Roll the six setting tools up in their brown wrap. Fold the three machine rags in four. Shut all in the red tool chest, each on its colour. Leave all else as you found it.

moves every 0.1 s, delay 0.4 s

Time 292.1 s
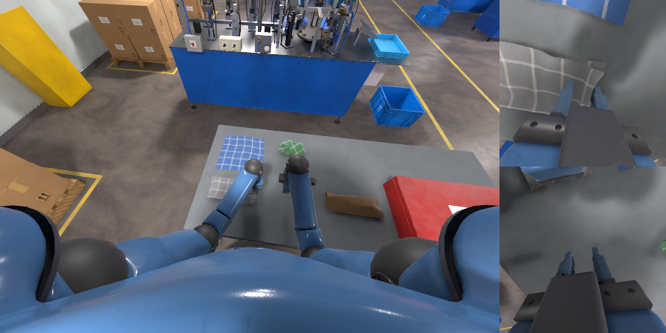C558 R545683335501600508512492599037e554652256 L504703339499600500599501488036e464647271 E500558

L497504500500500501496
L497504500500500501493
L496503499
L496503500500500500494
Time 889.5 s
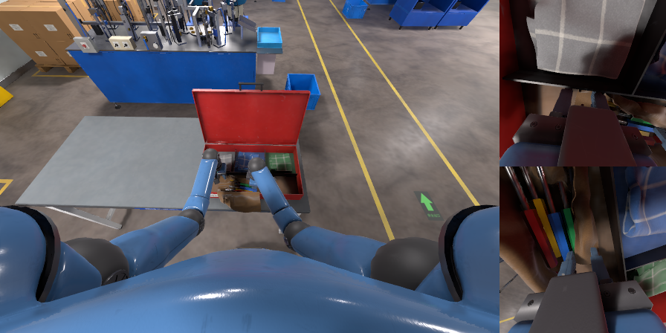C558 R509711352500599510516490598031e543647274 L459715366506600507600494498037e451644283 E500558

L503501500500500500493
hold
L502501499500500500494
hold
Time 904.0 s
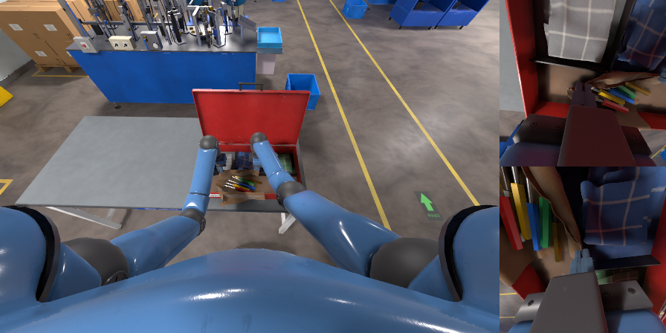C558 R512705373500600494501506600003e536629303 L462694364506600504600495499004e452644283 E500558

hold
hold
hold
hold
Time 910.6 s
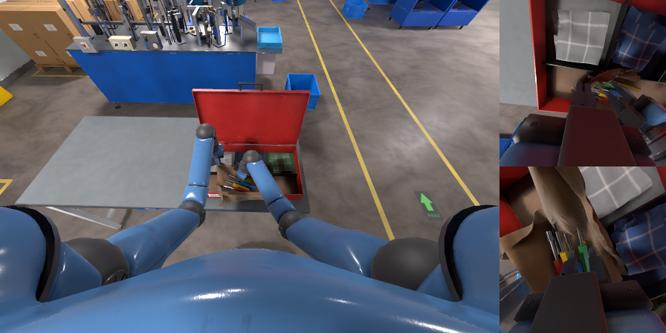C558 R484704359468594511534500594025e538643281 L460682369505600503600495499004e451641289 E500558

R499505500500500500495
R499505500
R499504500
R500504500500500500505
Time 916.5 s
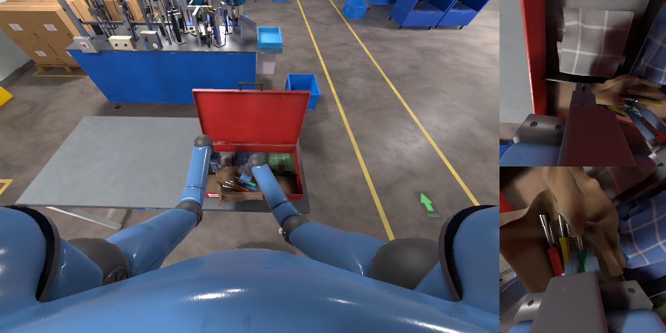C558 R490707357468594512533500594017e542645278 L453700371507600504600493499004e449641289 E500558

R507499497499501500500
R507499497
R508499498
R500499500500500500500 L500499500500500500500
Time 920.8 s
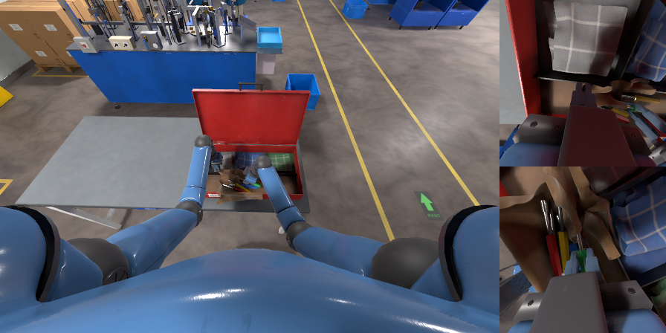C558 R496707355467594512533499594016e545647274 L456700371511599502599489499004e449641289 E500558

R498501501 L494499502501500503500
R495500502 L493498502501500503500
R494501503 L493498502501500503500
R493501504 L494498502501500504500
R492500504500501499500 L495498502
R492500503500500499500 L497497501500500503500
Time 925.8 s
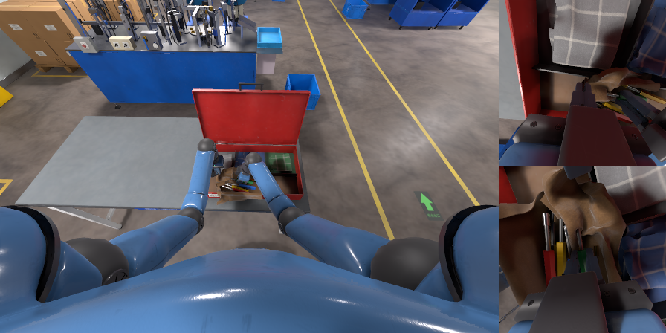C558 R486711358467594505513500599016e538642284 L457700366505600504600495499004e450643284 E500558

hold
hold
R500500499500500500493
hold
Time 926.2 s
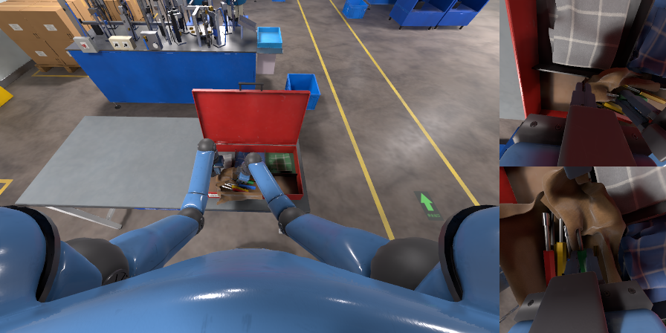C558 R486712358467594505513500599016e538642284 L457700366505600504600495499004e450643284 E500558

hold
hold
hold
hold
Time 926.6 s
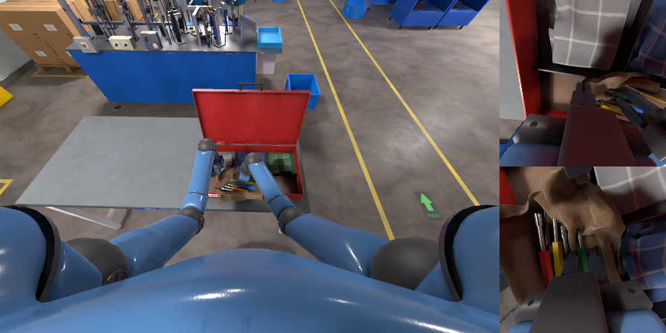C558 R486712358467594505513500599021e538642284 L457700366505600504600495499004e450643283 E500558

hold
R502496499
R504492498500500501503
R506488498
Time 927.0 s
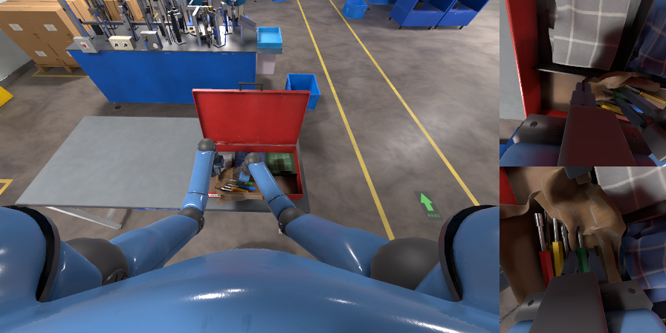C558 R486712358467594505513500599024e538642284 L457700366505600504600495499004e450643284 E500558

R508487498
R511489498500500499500
R514493498499501496500
R517494499499502495500
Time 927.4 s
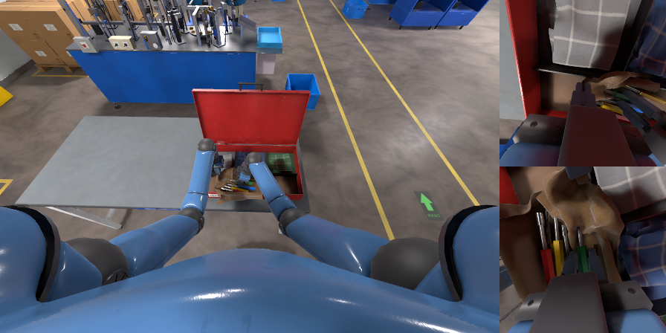C558 R487710358467594505513500599024e539642283 L457700366505600504600495499004e450643283 E500558

R519495499499502495500
R521497499499502495500
R521498498499501495504
R521499498499501496500
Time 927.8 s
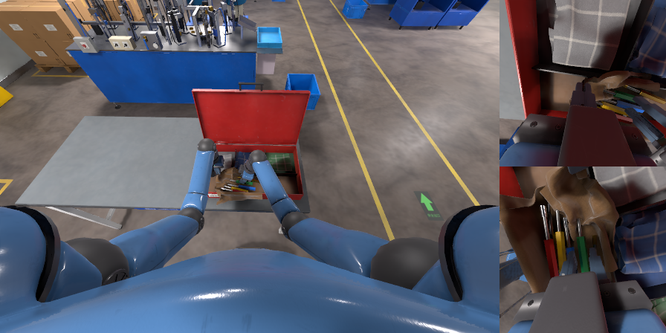C558 R492705357469595505514500599027e541644281 L457700366505600504600495499004e450643284 E500558

R520500499499501497505
R519502499500501498500
R518504498
R516505498
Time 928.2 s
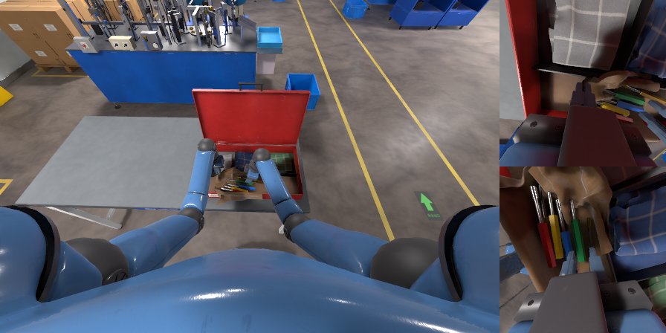C558 R501704357476597504516500599027e543644279 L457700366505600504600495499004e450643283 E500558

R514505499
R511504500
R508503500
hold
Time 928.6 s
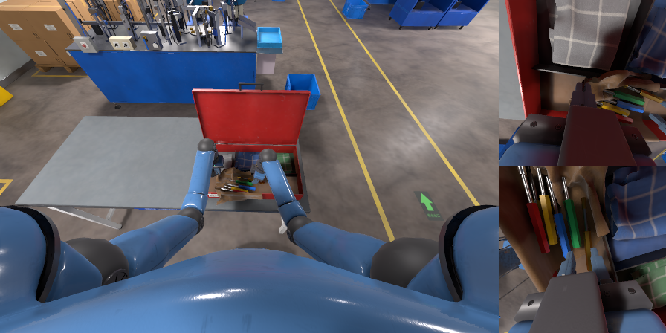C558 R510705356479598504518500598032e546646277 L457700366505600504600495499004e450643283 E500558

hold
hold
R499501502500501498500
R499503504499502496497
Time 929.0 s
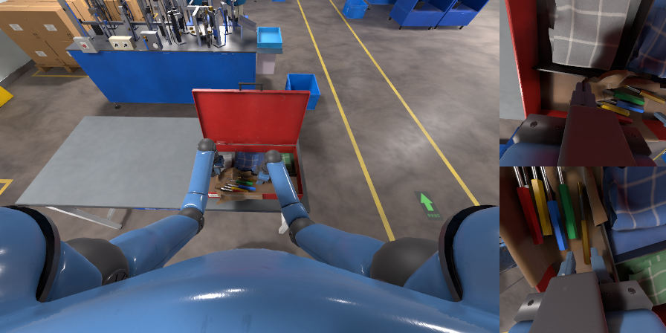C558 R515706356479598504518500598032e548646276 L457700366505600504600495499004e450643284 E500558

R499505505499502495507
R499508504499503495500
R499509502
R499508502500501499500
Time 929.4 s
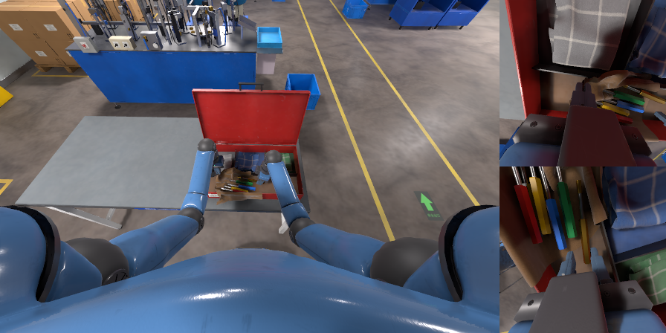C558 R515707356480598504518500598032e547646277 L457700366505600504600495499004e450643284 E500558

R500508500500500499500
R500508500
R500506500
R500504499
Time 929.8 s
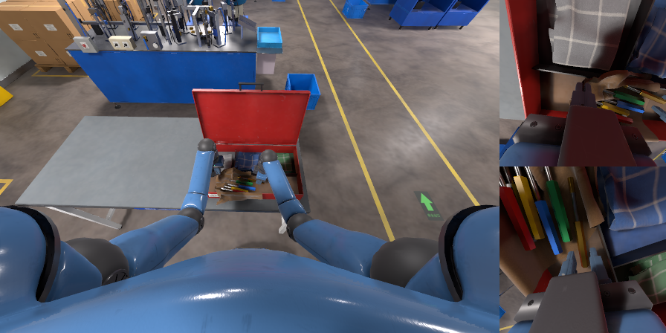C558 R514710358486599503522500598029e545645280 L457700366505600504600495499004e450643283 E500558

hold
hold
hold
R500500500500500500493
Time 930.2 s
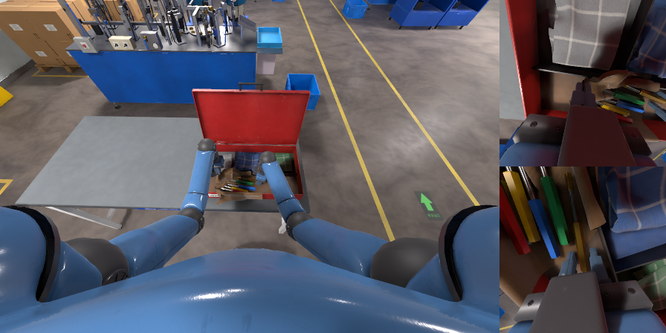C558 R514714358487599503522500598029e545644281 L457700366505600504600495499004e450643284 E500558

hold
hold
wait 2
R500499500500500500493
hold
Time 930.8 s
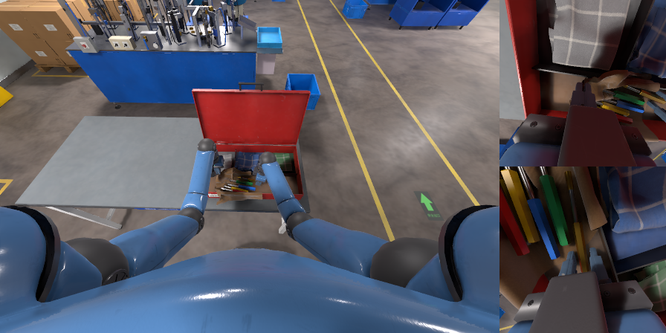C558 R514714358487599503522500598029e545644281 L457700366505600504600495499004e450643283 E500558

R500500500500500500493
hold
R501501500500500500494
hold
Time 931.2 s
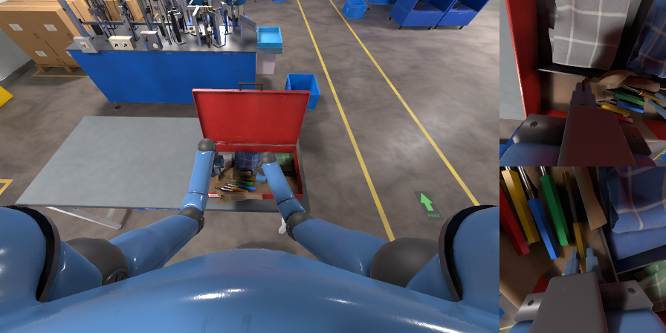C558 R514714358487599503522500598017e545644281 L457700366505600504600495499004e450643284 E500558

hold
hold
hold
R501497499
R501493499
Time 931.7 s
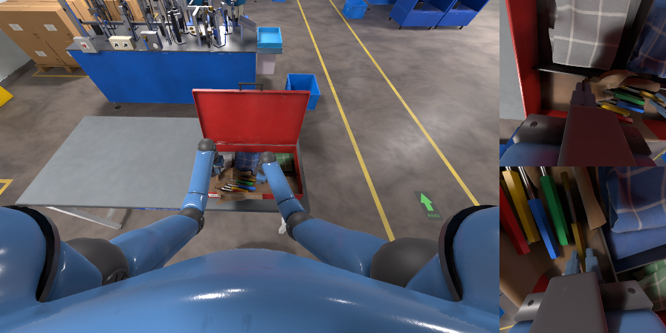C558 R514714358487599503522500598015e545644281 L457700366505600504600495499004e450643284 E500558

R501488498
R502485497500500501492
R501485496
R500487496
R498490495
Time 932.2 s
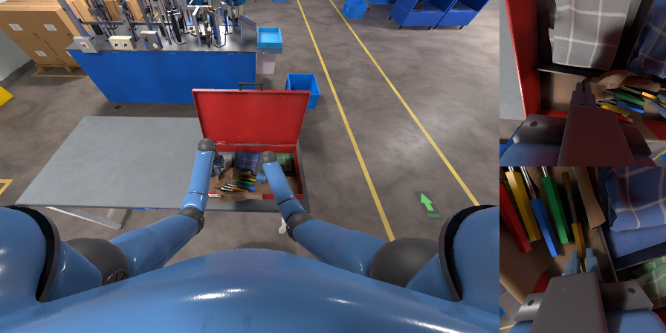C558 R514712358487599503522500598015e545644280 L457700366505600504600495499004e450643283 E500558

R496493494500499500500
R493494492500498500500
R490495490500498500500
R487495489500498500500
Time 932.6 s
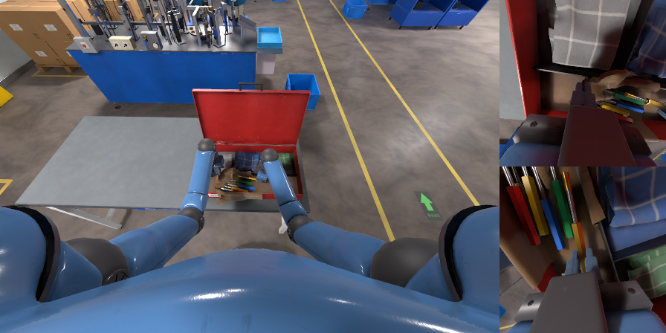C558 R515706356487599503522500598015e546645278 L457700366505600504600495499004e450643284 E500558

R487496489500498500500
R488497490
R488499491500499501500
R488501493
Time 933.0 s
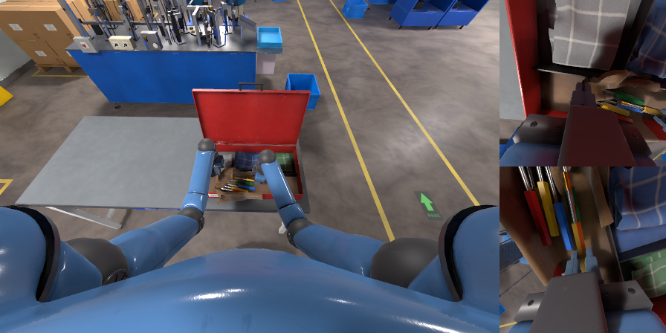C558 R511704352487599503519500598014e545646276 L457700366505600504600495499004e450643283 E500558

R489503494
R490504495
R491504495
R492503496
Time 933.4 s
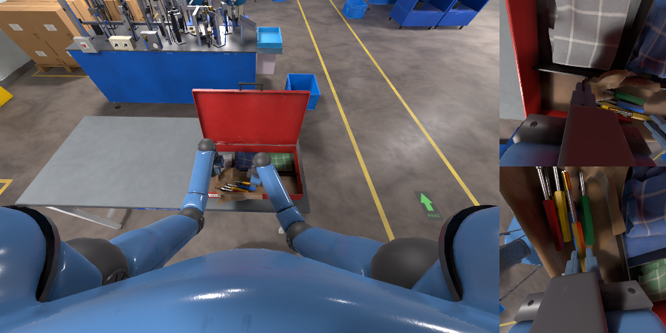C558 R506703348486599503517500599014e545647273 L457700366505600504600495499004e450643283 E500558

R494503497
hold
hold
hold
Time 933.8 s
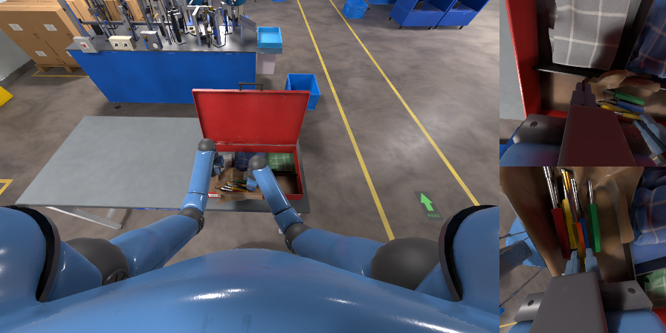C558 R501705346486599503517500599014e543647272 L457700366505600504600495499004e450643283 E500558

R500500499
R499501499
R499502500
R499503500
R499504500
R499505500
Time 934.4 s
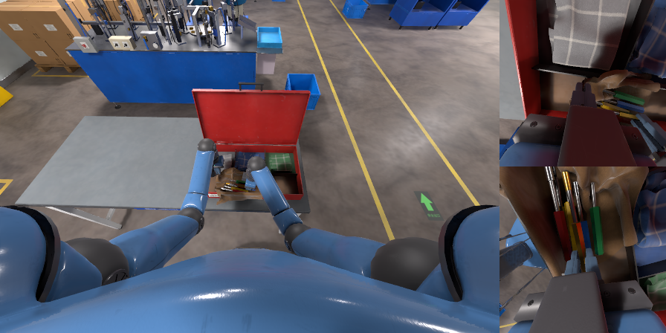C558 R500706345486599503517500599014e543647272 L457700366505600504600495499004e450643283 E500558

R499504500
R498504500
R498504500
R499503500
